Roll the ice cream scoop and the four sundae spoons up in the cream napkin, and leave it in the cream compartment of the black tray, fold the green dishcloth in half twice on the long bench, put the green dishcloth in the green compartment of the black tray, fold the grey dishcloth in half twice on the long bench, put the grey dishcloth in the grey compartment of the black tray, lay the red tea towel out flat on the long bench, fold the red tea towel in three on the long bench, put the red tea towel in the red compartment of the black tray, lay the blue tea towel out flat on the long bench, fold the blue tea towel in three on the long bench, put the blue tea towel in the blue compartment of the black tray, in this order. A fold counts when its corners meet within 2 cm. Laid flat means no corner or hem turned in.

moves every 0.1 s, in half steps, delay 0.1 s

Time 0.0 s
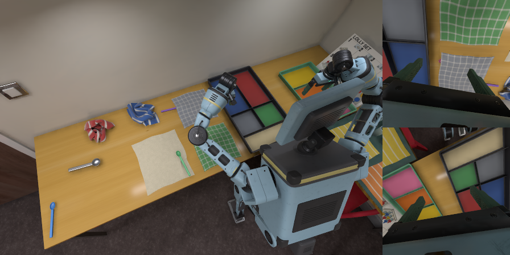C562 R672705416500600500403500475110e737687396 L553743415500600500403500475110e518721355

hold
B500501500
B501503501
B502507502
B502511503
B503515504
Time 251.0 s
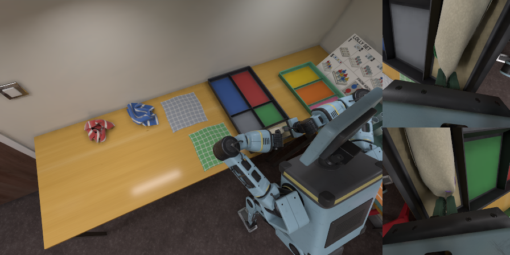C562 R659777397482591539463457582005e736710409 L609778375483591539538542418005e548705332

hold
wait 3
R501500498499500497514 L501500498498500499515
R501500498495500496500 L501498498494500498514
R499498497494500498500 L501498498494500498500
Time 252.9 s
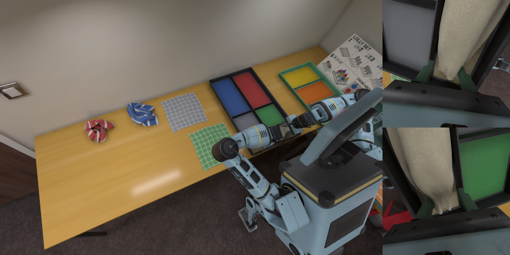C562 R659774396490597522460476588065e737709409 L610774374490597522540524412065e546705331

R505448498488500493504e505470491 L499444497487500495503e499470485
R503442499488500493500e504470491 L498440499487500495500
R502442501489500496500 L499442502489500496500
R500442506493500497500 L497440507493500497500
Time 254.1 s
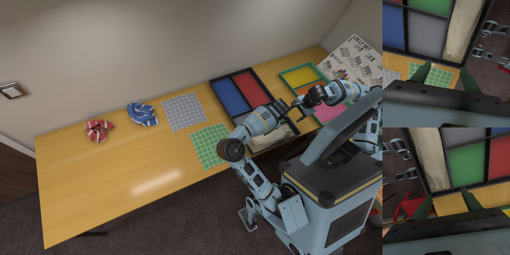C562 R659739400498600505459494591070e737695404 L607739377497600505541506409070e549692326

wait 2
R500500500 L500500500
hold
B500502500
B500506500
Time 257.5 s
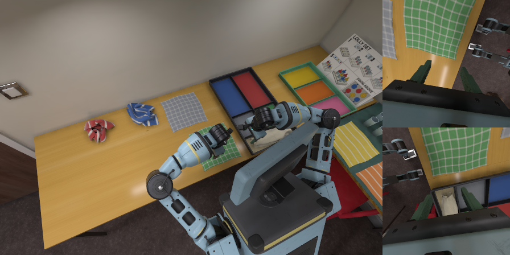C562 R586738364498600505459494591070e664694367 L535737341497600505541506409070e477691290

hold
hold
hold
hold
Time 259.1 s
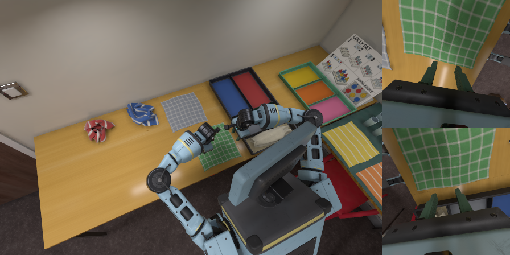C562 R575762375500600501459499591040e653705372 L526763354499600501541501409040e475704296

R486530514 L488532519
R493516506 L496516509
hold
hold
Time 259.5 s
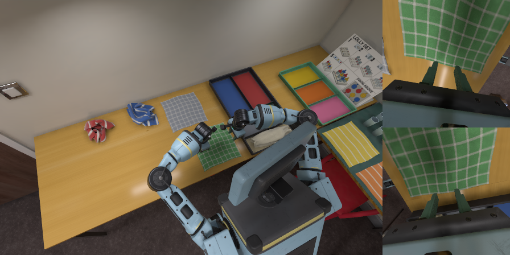C562 R573767378500600500459500591040e649708373 L523768358499600500541500409040e475708298

hold
R499508502 L500508500
R497518501 L500516500
R497528501 L500526500
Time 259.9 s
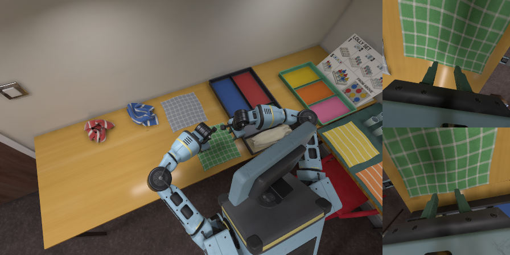C562 R573769378500600501459500591040e650709373 L523769358499600500541501409040e475709298

R500532500 L501532498499500497500
R500536500 L501536496
R500536500 L499534497
R500530500 L501526498
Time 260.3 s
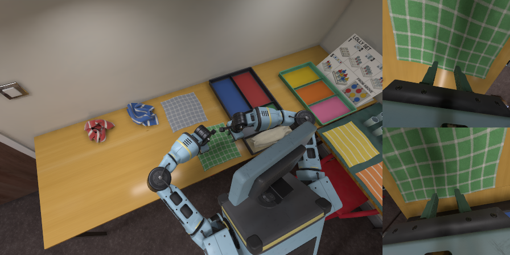C562 R572776378500600500459500591040e649712374 L524776357500600500541500409040e474712299

R500520500 L501518498
R500510500 L503510499
hold
L500500500
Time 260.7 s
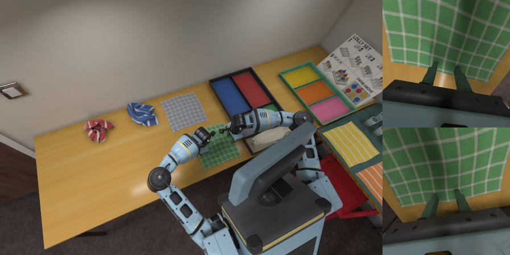C562 R572779378500600500459500591040e649715375 L524780357500600500541500409040e474714299

hold
hold
L499500504
L497500507
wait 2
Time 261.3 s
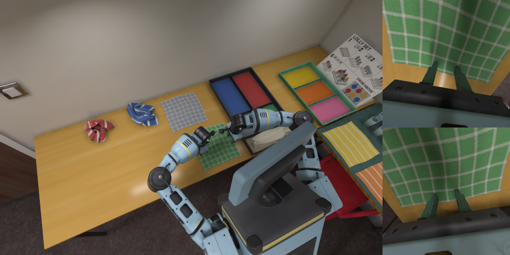C562 R572779378500600501459500591040e649715375 L523780358500600500541500409040e474715299

hold
R500502500 L500502500
R500504500 L500506500
R500506500 L500508500
R500508500 L500508500
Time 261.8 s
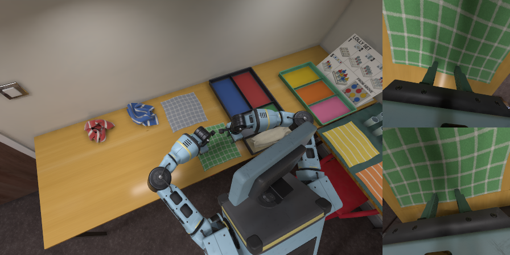C562 R572780378500600501459499591040e649715375 L523780358500600500541500409040e474715299

R500508500498500499493 L500508500500500500493
hold
hold
hold
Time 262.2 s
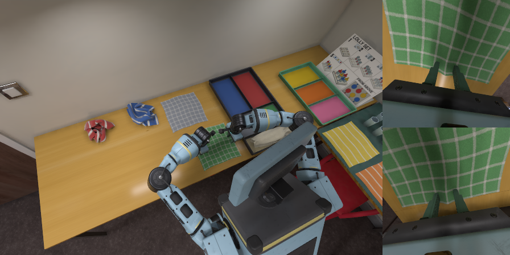C562 R572780378500600500459500591034e649715375 L523780358500600500541500409033e474715299

R500508500500502500493 L498508499500500500493
hold
hold
hold
R502506501500500500493 L498506499498500499493
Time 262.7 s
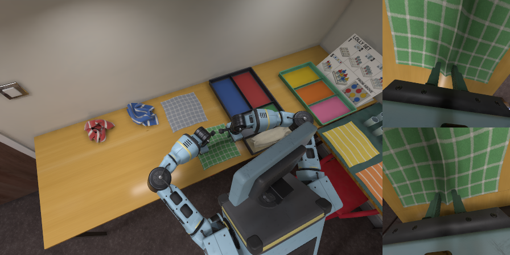C562 R572780378500600500459500591027e649715375 L523780358500600501541501409027e474715299

hold
hold
R500508500 L500508500
R500508500498500499493 L500508500499500502494
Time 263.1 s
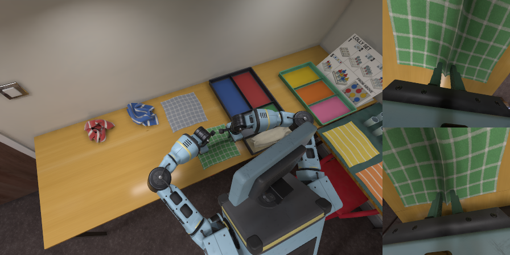C562 R572780378500600501459499591020e649715375 L523780358500600500541500409020e474715299

hold
L498508499500500500497
hold
R501506503500500500495 L498508499498500499497
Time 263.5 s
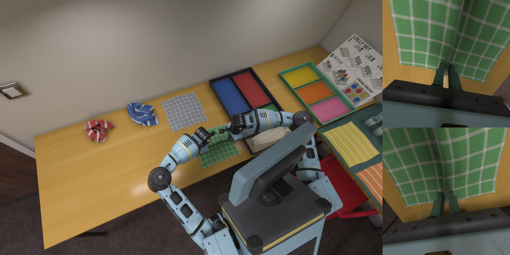C562 R572780378500600500459500591013e649715375 L523780358500600501541501409011e474715299

hold
R500508500
R500508500
R500508500500500500495 L497506501500500500495
hold
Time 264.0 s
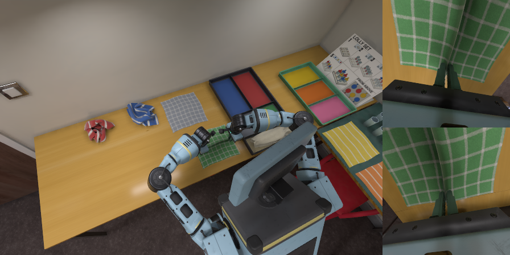C562 R572780378500600500459500591007e649715375 L523780358500600500541500409007e474715299

L500508500
hold
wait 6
R499498504 L497498501
R496486505 L494488504
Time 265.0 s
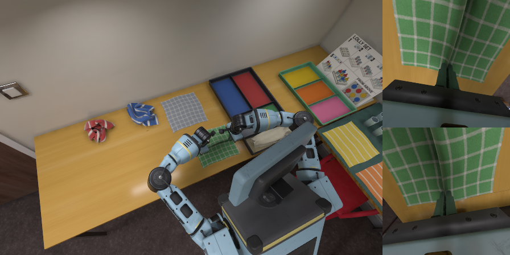C562 R572780378500600500459500591002e649715375 L523780358500600500541500409002e474715299

R492472510 L490472505
R487462510 L488462504
R487460512 L486460508
R486462514498498499500 L484464513
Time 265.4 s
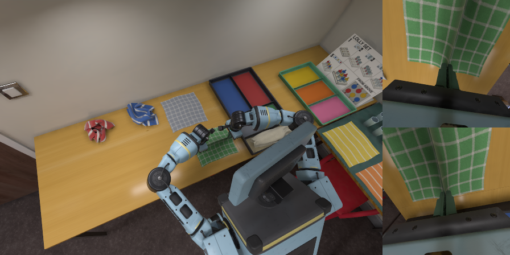C562 R570773380499600500459500591002e647713374 L521774359500600500541500409002e474713298

R485462516 L483464517497500501500
R483464517 L482462519
R483464517 L483464517
R482466519 L483466517
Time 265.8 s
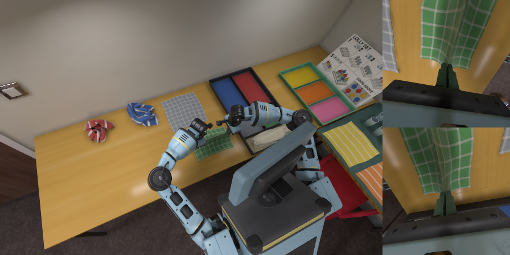C562 R567765383500600499459501591002e644710374 L518765363500600499541499409002e475710299

R482466519 L481466516
R483468517 L480464518
R482466519 L481464516
R481466522 L481466516
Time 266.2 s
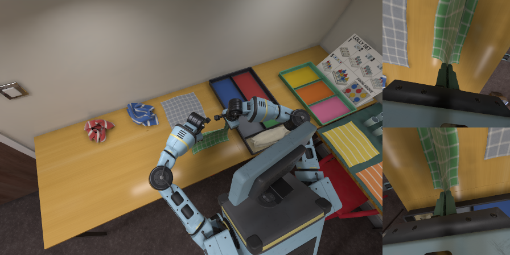C562 R563758387500600499459501591002e639707373 L514758366500600499541499409002e476707299

R481466522 L480468518
R480470524 L481468522
R480478531 L480476529
R482486536 L481484533
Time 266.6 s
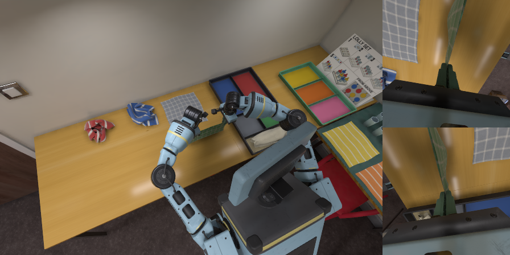C562 R558751392500600499459501591002e633705371 L510751371500600499541499409002e479705300

R485492533 L485492528
R491494524 L488496521
R496496511 L494498510
L497500503
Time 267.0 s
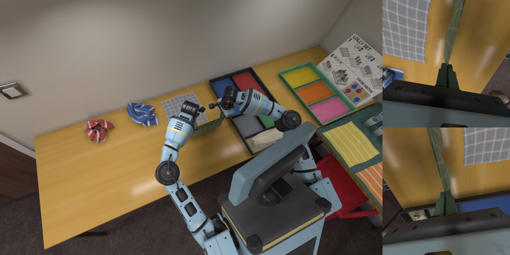C562 R555749398500600499458501591002e626705370 L507749376500600499541499409002e483705304

hold
hold
hold
hold
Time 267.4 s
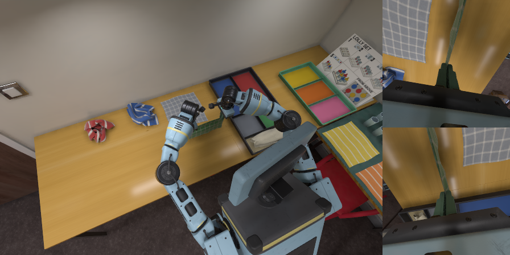C562 R555749398500600499458500591002e626705369 L506749376500600499541499409002e483705304

hold
hold
hold
hold
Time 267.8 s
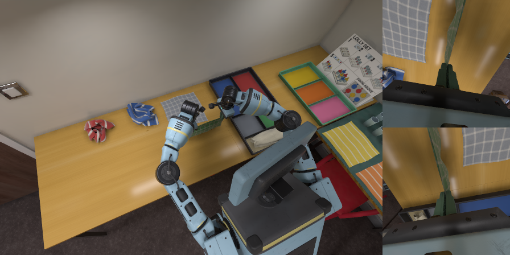C562 R555749398500600499458500591002e626705369 L506749376500600499541499409002e483705304

hold
hold
hold
hold
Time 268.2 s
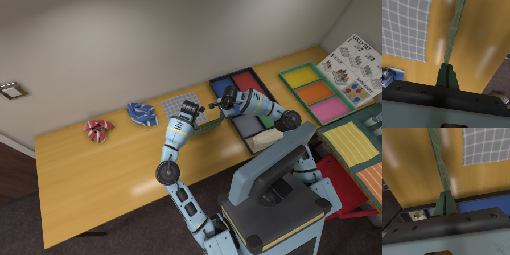C562 R555749398500600499458500591002e626705369 L506749376500600499541499409002e483705304

hold
hold
hold
hold
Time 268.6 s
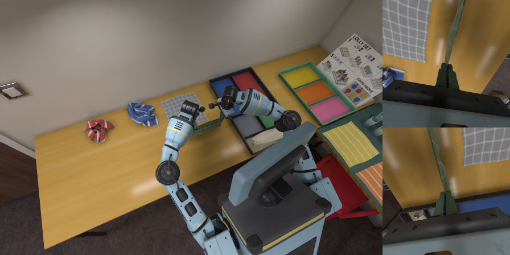C562 R555749398500600499458500591002e626705369 L506749376500600499541499409002e483705304

hold
hold
hold
hold
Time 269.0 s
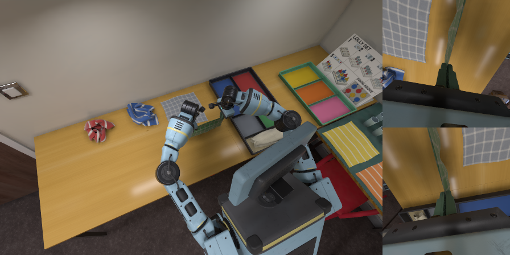C562 R555749398500600499458500591002e626705369 L506749376500600499541499409002e483705304

hold
hold
hold
hold
R503504497504502500500 L502504494504500501500e491492490
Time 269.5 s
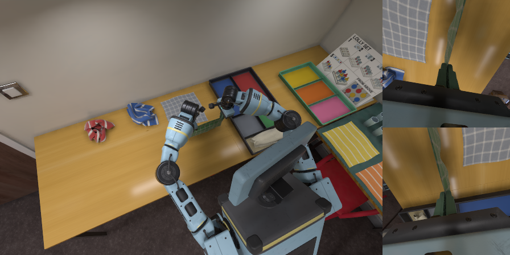C562 R555749398500600499458500591002e626705369 L506749376500600499541499409002e483705304

R506510490506502500500 L507510488506500502500
R508516479509500504500e530490505 L510516480509500504500
R508522473510498506500e538492506 L511522476511500504500
R510522469512500507500e540496507 L515522473513500505500
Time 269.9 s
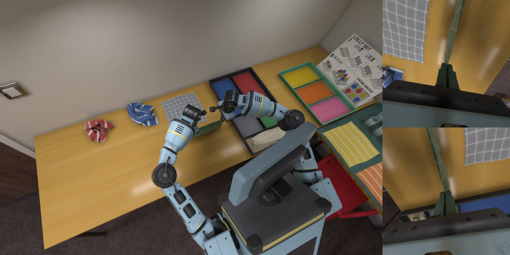C562 R556751395498600505459495591002e630704370 L508752373497600505540505409002e480704301

R512522468513500505500e536504507 L516522474513500505500
R512522470511500504500e533500504 L515522473511500504500
R511522472511500504500 L513522473511500504500
R510520474512500507500 L512522475513500505500
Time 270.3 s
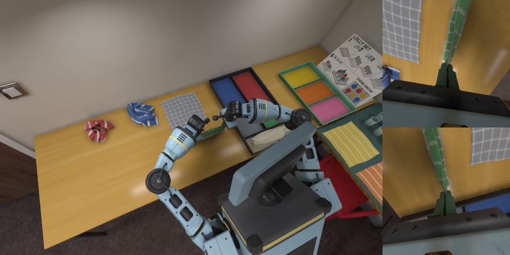C562 R559756389494599514460485590002e638704371 L511757368494599514540516410002e474704295

R512522475514500508500 L512524475514500508500
R514524475515500506500 L510524474514500508500
R513526477515500506500 L508522473515500506500
R511524476514500508500 L510524474515500506500
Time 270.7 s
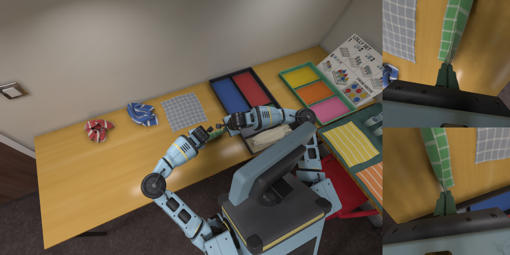C562 R562761383489596525461473588002e644703372 L514762362489596525539527412002e470705291

R512524475514500508500 L512524475515500506500
R514524475515500506500 L515524473515500506500
R512522475515500506500 L513524473515500506500
R510522474515500506500 L510524474514500508500e496502494
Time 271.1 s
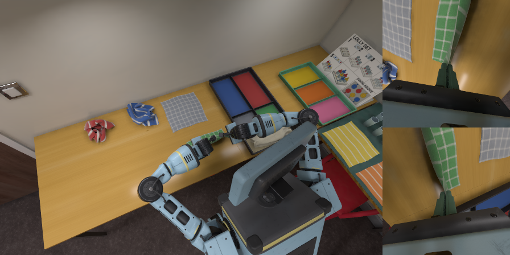C562 R564767378484592536462461584002e648704372 L516767356484592536538539416002e467706287

R511524472515500506500 L510524474514500508500e499502497
R513526473515500506500 L512522475515500506500e495504496
R512526475514500508500 L512520475515500506500
R512524475514500508500 L511522472514500508500
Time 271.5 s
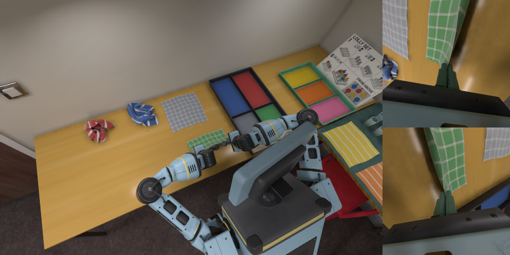C562 R567772372480587546465450579002e648705373 L519772351480587546535550421002e466707286

R512522475515500506500 L511522472514500508500
R512520475515500506500 L513522471515500506500
R512518475513500505500e484508502 L513520473513500505500
R513512477511500504500e487504501 L509516476510500506500
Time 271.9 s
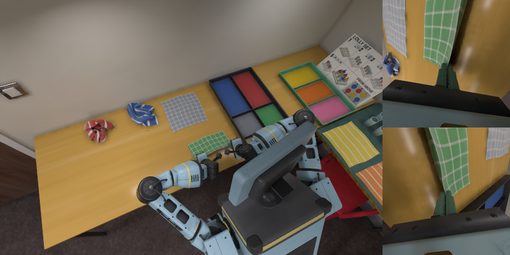C562 R569777367475580555467440573002e647708373 L521777344476580555533560427002e466710287

R509510482507500503500e486500499 L507510481507500505500
R504506489504500501500e491504501 L504506489
Re499502502 L501500496502498501500
L500500500
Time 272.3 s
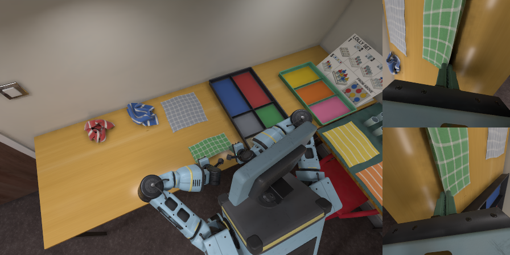C562 R571778363474577559468436570002e644709373 L523778341474577559531564430002e466712289

hold
hold
R499498504500500500514 L499498504500500500514
R498496506500500500516 L498496506500500500516
R498494506 L497494507
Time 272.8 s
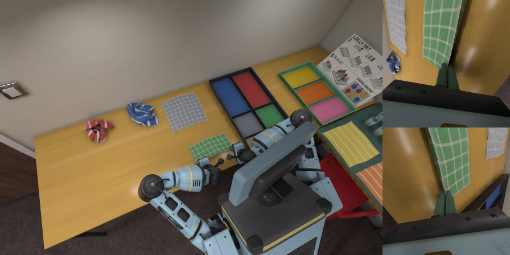C562 R571778364474577558468436570006e644709373 L523778341473577559531564430005e467712290

R501500498 L500498500
R503494493496500499500 L502494494496502499500
R505488487493500497500 L505488487493502497500
R506486485493500497500 L506486485491500496500
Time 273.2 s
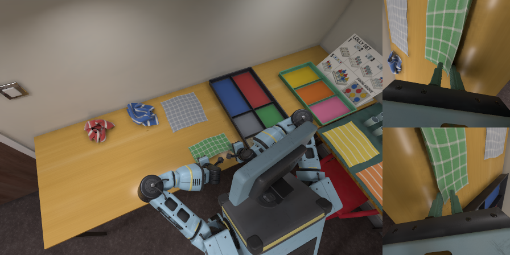C562 R571777364474577558468437571018e645708373 L522777342474577558531564430018e466711289

R507488483493500495505 L504486484491500496500
R507488483491500495500 L504486484491500496505
R504486484491500496503 L506486485491500495503
R502484490490498494500 L502486490491500496500
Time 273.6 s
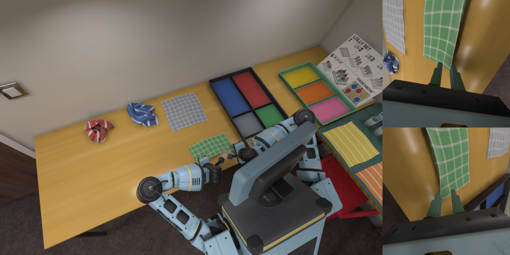C562 R572774360477581553466442574023e646706373 L524774338476582553533558425024e466708287

R498482493488494491504 L497484492487500495504
R494476493484488487500 L494478493482498491500
R492470493479484483504e508476490 L492472493476500489506e494480476
R491468496478484481500 L489470496474500490500e494476476
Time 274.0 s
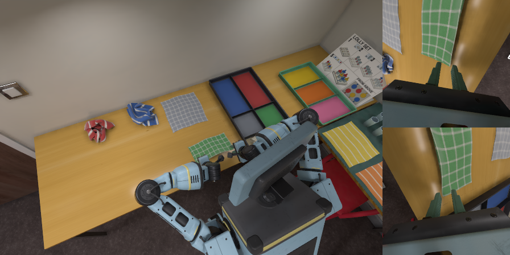C562 R572770358480587544459452577025e647703372 L523770336480588544536548420025e464706284

R488468498479484481500 L488468498475500488500
R480468503484478485500 L481468499482500491500
R473470509489472489504 L473468498489500496503
R471474514495468492500 L470466499491500496500
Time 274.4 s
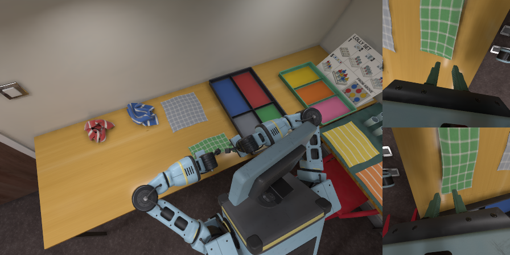C562 R569762358487595528443470576029e647699370 L520763336487595528539531413029e463702278

R469478518497468492500 L468466500493500497500
R467480519497468492500 L465468501494500498500
R466480521495468492504 L465470501494500498500
R466480521495468492500 L465470501493500497500
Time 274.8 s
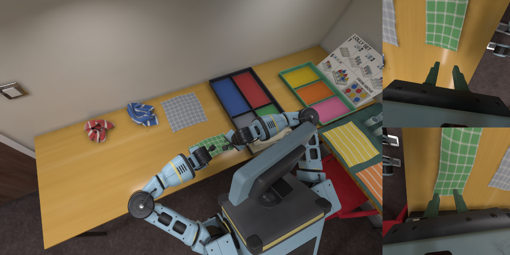C562 R562757362487597521425477562033e643699370 L513756336490597523539525412032e460701273

R466480521497468492500 L465470501493500497503
R467480519497468492500e470494495 L464470499494500498500
R467478519497468492504 L462468498494500498505
R467478519497468492500 L464470499493500497500
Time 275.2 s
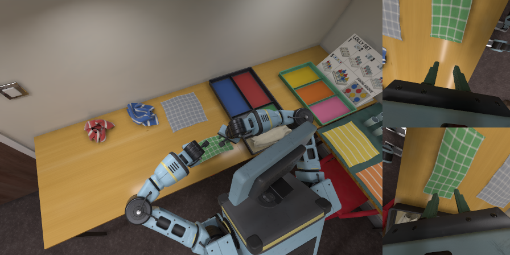C562 R555753366489598515411484542037e637700370 L506749336492598518540520410035e458701268

R467480519497468492500 L465474501493500497500
R464480520497468492500 L465472501494500498500
R464480520497468490504 L464470499494498498500e501488487
R465480519497468490500 L462470498494498498500
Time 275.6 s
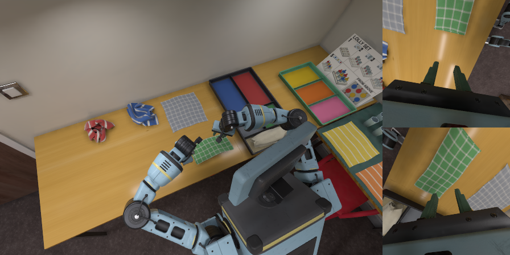C562 R547748370492599510402491520041e628700368 L498743336494599513540514409037e458701266

R467482517495468492500 L464472499494500498506
R473486515496474494500 L470478499494500498500
R480490512500482496500 L479484498496500499500
R492494505501490498500 L490490498498500499497
